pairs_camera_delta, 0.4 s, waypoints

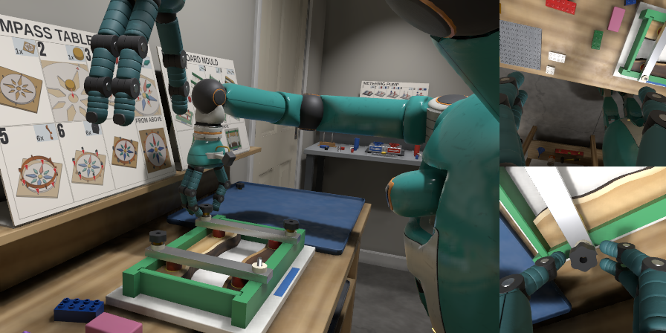R -95 86 875, -5 98 19, -70 10 -71, 39, tips 0 -28 145, 12 27 147, -12 28 147. L -94 -61 388, -5 98 19, 20 -18 96, 126, tips 0 75 145, 12 -74 147, -12 -74 147. Base. Camera 1218, 5 -98 -19

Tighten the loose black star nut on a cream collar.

R: position x=-1 y=+0 z=-1 rotation rx=+2.5 ry=-49.2 rz=-9.5 grip=+1 thumb thumb_x=+0 thumb_y=+0 thumb_z=+0 index index_x=+0 index_y=+0 index_z=+0 middle middle_x=+0 middle_y=+0 middle_z=+0 | L: position x=+0 y=+0 z=+0 | base forward=+0 left=+0 turn_left=+0.0
